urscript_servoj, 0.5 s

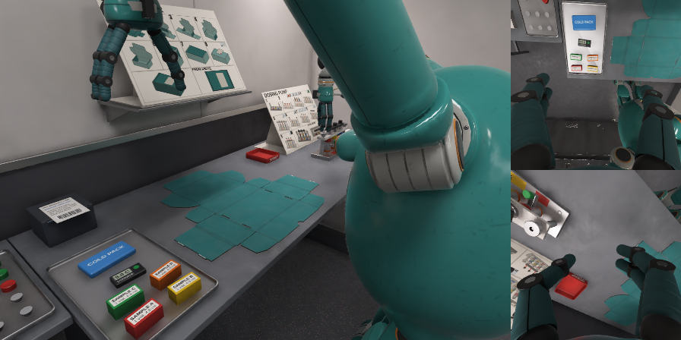R joints 75 86 -59 101 -81 94 84, 432 -384 180, -1 -1 -100, -65 76 -1, 59, tips 0 -39 145, 12 37 147, -12 37 146. L joints -14 145 28 79 -39 95 -78, 396 378 398, 1 1 -100, 0 -100 -1, 126, tips 0 75 145, 12 -74 147, -12 -74 147. Torso joints 487. Base. Camera -76 670 461, 58 -72 -38, -78 -62 0
servoj([1.3148, 1.4954, -1.0259, 1.7631, -1.4197, 1.6387, 1.4581]) # right
rq_move(136) # right
set_thumb([0.000, -0.039, 0.145]) # right
set_index([0.012, 0.037, 0.147]) # right
set_middle([-0.012, 0.037, 0.146]) # right
servoj([-0.2394, 2.5350, 0.4812, 1.3842, -0.6788, 1.6528, -1.3655]) # left
rq_move(0) # left
set_thumb([0.000, 0.075, 0.145]) # left
set_index([0.012, -0.074, 0.147]) # left
set_middle([-0.012, -0.074, 0.147]) # left
set_torso([0.487])
set_base([0.000, 0.000, 0.0000])

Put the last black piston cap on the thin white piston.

halt
